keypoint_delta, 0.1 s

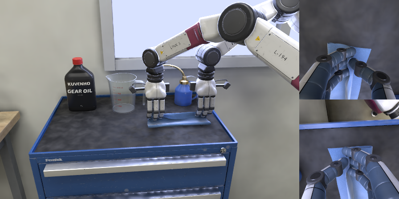R 211 449 877, 0 100 0, 12 0 -99, 0, tips 0 -10 144, 23 -4 145, 0 8 147, -23 1 145. L 20 449 852, -1 100 1, -13 -1 99, 0, tips 0 8 144, 23 3 145, 0 -9 148, -23 -1 145. Camera 1440, 0 41 91, 100 0 0

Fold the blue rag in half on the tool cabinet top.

R500496495502500496500500504t500505497i500500500m500493498r500500500 L500495495t500494497i500500500m500508497r500501500
